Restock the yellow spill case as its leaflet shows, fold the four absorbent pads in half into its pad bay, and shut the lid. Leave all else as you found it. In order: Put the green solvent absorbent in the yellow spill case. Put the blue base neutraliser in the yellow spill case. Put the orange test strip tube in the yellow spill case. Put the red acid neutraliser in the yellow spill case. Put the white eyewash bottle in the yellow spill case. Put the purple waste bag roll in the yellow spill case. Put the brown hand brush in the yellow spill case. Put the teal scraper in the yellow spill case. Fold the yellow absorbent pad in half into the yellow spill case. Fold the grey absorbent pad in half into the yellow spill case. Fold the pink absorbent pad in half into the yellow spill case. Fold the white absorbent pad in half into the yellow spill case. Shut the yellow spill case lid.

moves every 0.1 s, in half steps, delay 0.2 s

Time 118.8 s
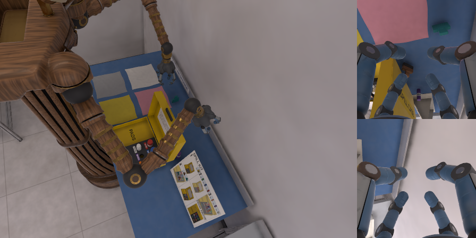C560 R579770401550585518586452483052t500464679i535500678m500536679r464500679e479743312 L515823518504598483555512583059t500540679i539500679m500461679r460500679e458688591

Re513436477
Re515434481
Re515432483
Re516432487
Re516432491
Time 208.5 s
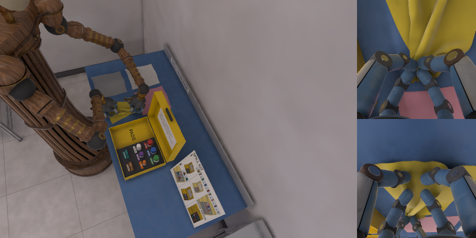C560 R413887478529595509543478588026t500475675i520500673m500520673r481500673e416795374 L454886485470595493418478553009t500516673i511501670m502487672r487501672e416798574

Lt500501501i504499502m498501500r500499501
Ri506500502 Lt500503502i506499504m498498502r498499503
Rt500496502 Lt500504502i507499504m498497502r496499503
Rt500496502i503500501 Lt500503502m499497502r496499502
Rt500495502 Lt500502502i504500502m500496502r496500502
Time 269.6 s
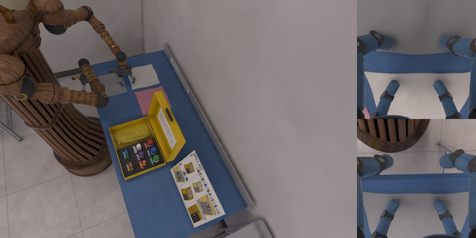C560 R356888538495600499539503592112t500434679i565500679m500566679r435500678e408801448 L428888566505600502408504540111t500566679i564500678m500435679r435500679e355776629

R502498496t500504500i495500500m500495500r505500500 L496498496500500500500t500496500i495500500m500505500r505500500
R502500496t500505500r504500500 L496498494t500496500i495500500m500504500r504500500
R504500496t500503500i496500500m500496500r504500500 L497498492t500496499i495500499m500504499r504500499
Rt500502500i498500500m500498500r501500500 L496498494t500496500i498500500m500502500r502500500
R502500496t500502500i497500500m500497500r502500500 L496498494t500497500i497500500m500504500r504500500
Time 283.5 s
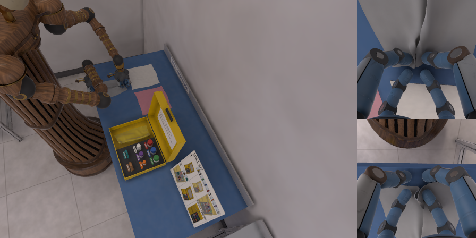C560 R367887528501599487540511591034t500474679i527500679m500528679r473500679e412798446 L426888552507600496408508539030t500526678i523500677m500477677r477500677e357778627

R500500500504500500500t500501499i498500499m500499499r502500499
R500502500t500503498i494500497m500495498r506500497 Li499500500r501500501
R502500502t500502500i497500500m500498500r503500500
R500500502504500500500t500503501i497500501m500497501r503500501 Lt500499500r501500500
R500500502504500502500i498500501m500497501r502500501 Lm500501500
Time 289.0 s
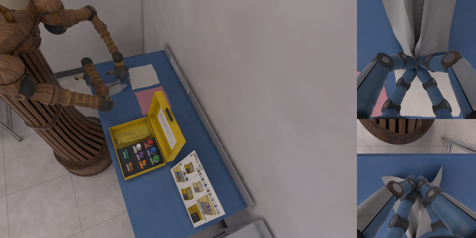C560 R369875529498600499537502593006t500490683i509501683m500515681r489500684e417796438 L426876552505600501407504537009t500516677i515500677m499488676r488500676e362774629

hold
Lt500497498m501504498
hold
hold
Lt500497499
hold
hold
Li494500497
hold
hold
Lr503500498
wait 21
R503482490 L503482490
R507466480 L507466482502500500500
R514454473e523478481 L512454477
R518448469 L516448471502500498500
R525448462 L521448459
R527456452 L525456452500500498500
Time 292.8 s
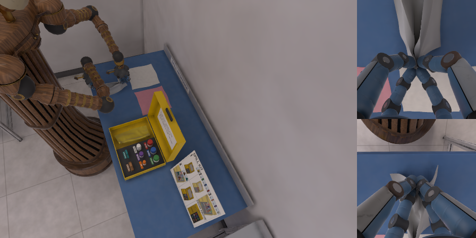C560 R370869526498600500537501593006t500490683i509501683m500515681r489500684e420793434 L427870549505600502407504537009t500516677i515500677m499488676r489499675e365773628

R530472442 L530472442500500498500
R532490434e522486435 L532490434502500498500
R535502430e519486429 L535500430502500496500e571530457
R537508430e515486425 L535504430e567528454
R536508432498500498500 L530506432e561528450
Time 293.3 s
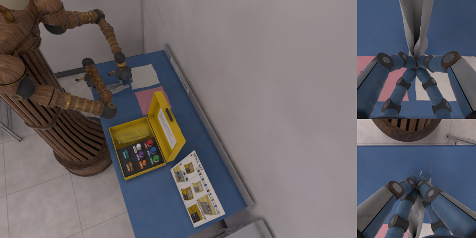C560 R379860513498600500537501593006t500490683i509501683m500515681r489500684e426789420 L435861535507600503407505537009t500516677i515500677m499488676r489499675e379777622

R536506432 L529508430500500496500
R534504432 L529506430
R535506430500500500500 L531504430
R537508430 L532504432502500496500
R537506430 L532506432
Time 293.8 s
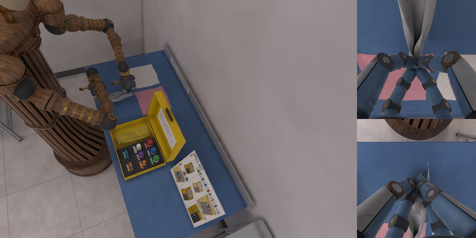C560 R389862494499600500537501593006t500490683i509501683m500515681r489500684e429785398 L445863516509600504407507537009t500516677i515500677m499488676r489499675e396785608

R535506430e499470426 L533506430500500496500e552516441
R533506430 L533504430e550512439
R535504430500500498500 L532504432500500496500e546510439
R536504432 L532506434
R532506436 L530506438500500496500
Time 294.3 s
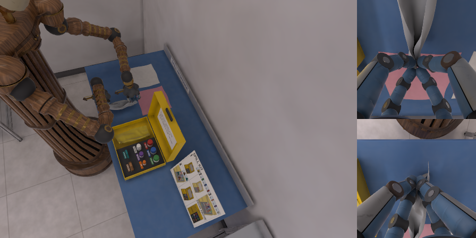C560 R399864475499600500537500593006t500490683i509501683m500515681r489500684e428779377 L454865498510599505407508537009t500516677i515500677m499488676r489499675e411790591

R530506444 L528504446
R516504467 L516500467
R505500488
hold
hold
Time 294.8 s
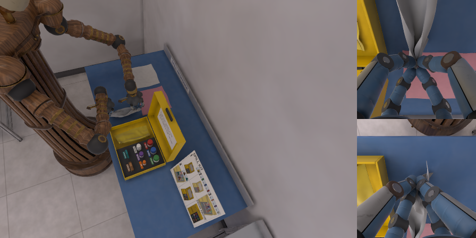C560 R408866460500600501537500593006t500490683i509501683m500515681r489500684e424772360 L462866483512599506408509537009t500516677i515500677m499488676r489499675e419792577

hold
R498500500
R498500500 L498500498
R498500502 L498500500
R498500502
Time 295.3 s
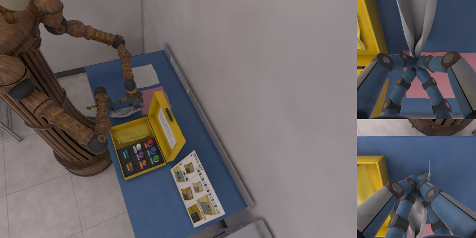C560 R408866460500600500537500593006t500490683i509501683m500515681r489500684e424772360 L462866483512599505408510537009t500516677i515500677m499488676r489499675e419793578

hold
hold
hold
hold
hold
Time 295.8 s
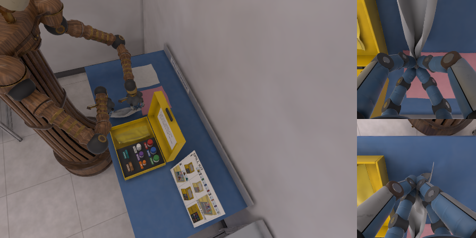C560 R408866460500600500537500593006t500490683i509501683m500515681r489500684e424772361 L462866483512599505408510537009t500516677i515500677m499488676r489499675e419793578

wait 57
R503500490 L503502490502500498500
R509502481 L507504478
R516504473502500500500 L510504471504500498500
R518504467504500502500 L512504467504500498500
R520506463504500502500 L515506461504502498500e529494456
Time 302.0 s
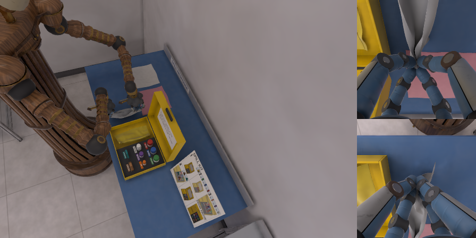C560 R409866458500600500537500593006t500490683i509501683m500515681r489500684e424772359 L464867480513599506408510537009t500516677i515500677m499488676r489499675e420793575

R523508459504500500500 L519506459504502496500e531492450
R521508457504500502500 L519506457506500496500e528494446
R517506455504500502500 L517508457506500496500e524496443
R517508457504500502500 L515508457504500496500e524496443
R517510459504500504500 L515508459504500496500
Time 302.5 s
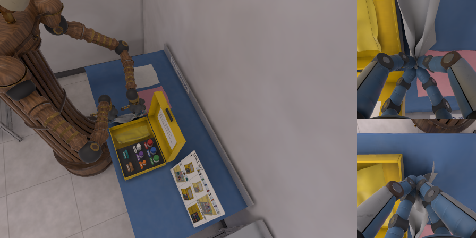C560 R415868447498600504537497593006t500490683i509501683m500515681r489500684e419767347 L469869470515598512408509538009t500516677i515500677m499488676r489499675e428792562

R517512461504500504500 L517510459506500496500
R517514461504500502500e482480471 L519512461
R515518461502500504500e485484477 L518518463504502498500
R514522463502500504500e485488479 L516524467502502500500
R512524465502500504500e485494481 L516524467502500502500
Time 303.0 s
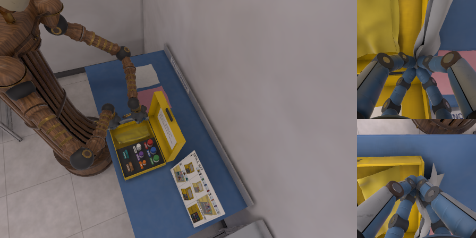C560 R420872436495600507537495593006t500490683i509501683m500515681r489500684e412762337 L474873458516597517408509538009t500516677i515500677m499488676r489499675e433791547

R514524465502500504500 L516524469
R514520465 L516522467500500500500
R516514463500500502500 L516516465
R516508463 L514510465
R517502461 L514502463
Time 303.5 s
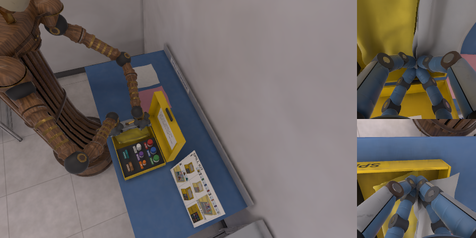C560 R425878425491599509537495593006t500490683i509501683m500515681r489500684e408760331 L479880449515597519408506539009t500516677i515500677m499488676r489499675e435791533

R515500459 L517500461e507484450
R517500459498500498500 L517500461
R516500465 L514498465
R512500471 L510498469496500500500
R510498477498500500500 L508498476
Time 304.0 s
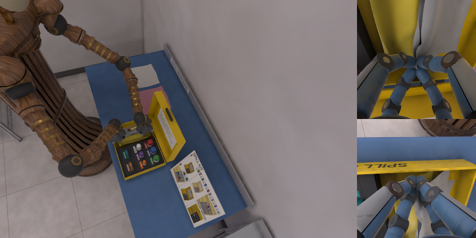C560 R430880414491599508537496593006t500490683i509501683m500515681r489500684e404756326 L484881438515597519408506539009t500516677i515500677m499488676r489499675e436788520

R507498482 L507498484
R505498492 L503498490
R500498498
hold
hold
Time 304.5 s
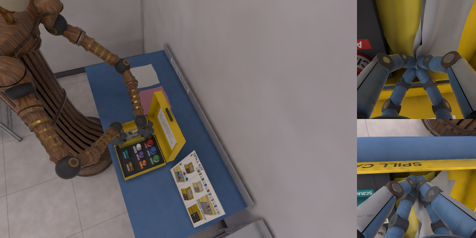C560 R432880409491599508537496593006t500490683i509501683m500515681r489500684e402754324 L486881432515597518408507538009t500516677i515500677m499488676r489499675e436787513

hold
hold
R498498504 L498498504
L498498506
hold
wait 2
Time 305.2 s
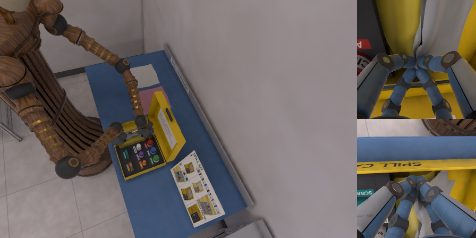C560 R432880409491599508537496593006t500490683i509501683m500515681r489500684e402754324 L486881432515597518408507539009t500516677i515500677m499488676r489499675e436787514

hold
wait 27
R495484508 L495482508
R491470513498500498500e512480503 L491466515498500498500
R489458519e514474503 L491454521496500498500
R486450525496500498500 L486448523
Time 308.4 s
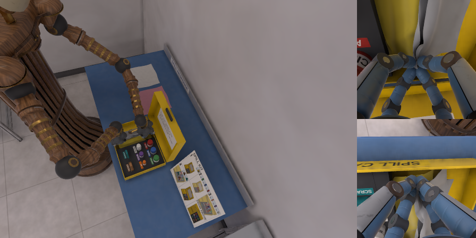C560 R432877410491599508537496593006t500490683i509501683m500515681r489500684e402753324 L486879433515597517408507539009t500516677i515500677m499488676r489499675e436787515

R484444529496500496500 L484444527498500500500e511486541
R482444533496500496500 L480444531496500500500e511486549
R480446537496500498500 L480446537496500500500
R477448543496500498500 L477450541496500500500
R475452544494500498500 L475452544496500500500
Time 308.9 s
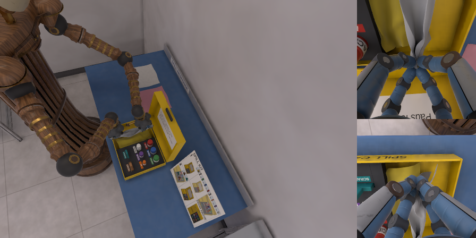C560 R428864417495600505537498593006t500490683i509501683m500515681r489500684e405747324 L482865440517598513408511539009t500516677i515500677m499488676r489499675e439785528

R473454546494500496500 L473456546494500500500
R471460548 L473462550
R470466554496500498500 L472468554496498502500e490498559
R470478556 L472478558
R470488560498498498500 L474488562498500504500
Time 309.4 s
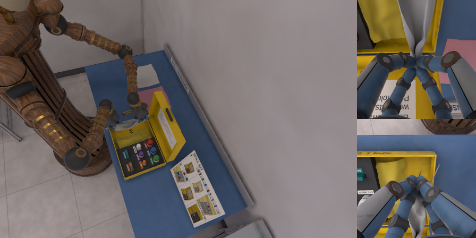C560 R421851429498600501537500593006t500490683i509501683m500515681r489500684e413745331 L475853452518598509409514538009t500516677i515500677m499488676r489499675e437786546

R470498560e539524555 L472496564
R468504562e536528556 L472498564500500504500
R468506562e532532558 L470502564500500504500
R470504562e530532558 L470504562500500504500
R470504562500500498500e528534562 L470506560500500504500
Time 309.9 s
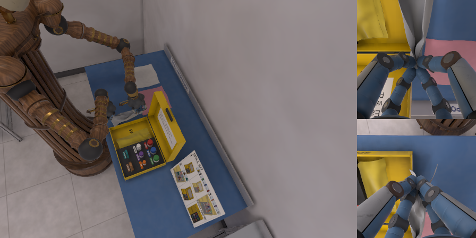C560 R414850445499600499536501593006t500490683i509501683m500515681r489500684e423750345 L468851469516598506408513538009t500516677i515500677m499488676r489499675e431787563

R468504560e526532564 L470508558500500506500
R466506560e522532560 L468508558
R466508558e518532561 L470506558500498504500
R466508556e516532561 L468506558500498506500
R468508558e514530561 L468508558500500506500
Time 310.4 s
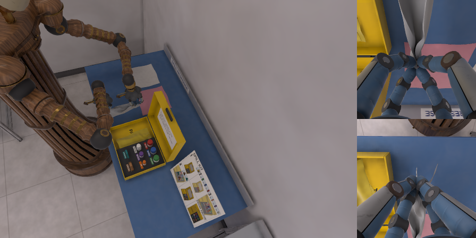C560 R405852462500600499536501593006t500490683i509501683m500515681r489500684e431760362 L460853485513599505408510538009t500516677i515500677m499488676r489499675e421790579

R468508558e512530563 L468508558500500506500
R466508558e510528565 L470508556500500506500
R464508558500500502500e506528565 L470510556498500504500
R466510556e504526562 L470508554498500504500
R469508548e503522552 L469506550500500506500
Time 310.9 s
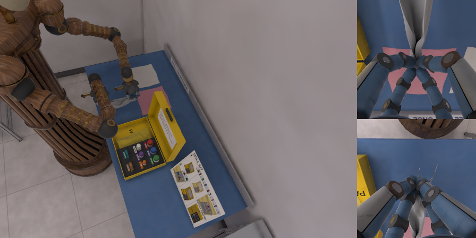C560 R397854478499600499536501593006t500490683i509501683m500515681r489500684e435768381 L452855501509600503407507537009t500516677i515500677m499488676r489499675e409790594

R473506540e499518546 L473504542
R478504533e498516536 L478504533500500504500
R482504525e500510526 L482502525
R491502513 L489500511
L496498502
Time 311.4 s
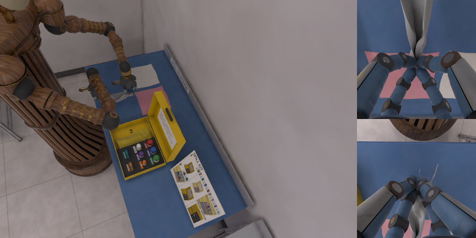C560 R390856490499600499536502593006t500490683i509501683m500515681r489500684e435774397 L445857514505600502407504537009t500516677i515500677m499488676r489499675e397788605

hold
hold
hold
hold
R496498496 L496498498
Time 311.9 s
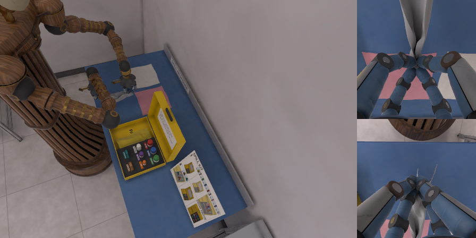C560 R390856491499600499536502593006t500490683i509501683m500515681r489500684e435775399 L445857515505600502407504537009t500516677i515500677m499488676r489499675e396788607

L496498496
hold
hold
hold
hold
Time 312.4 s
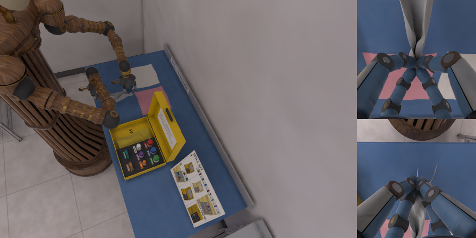C560 R390856491499600499536501593006t500490683i509501683m500515681r489500684e435775399 L444857514505600502407504537009t500516677i515500677m499488676r489499675e396788606

hold
L498498498
hold
hold
hold
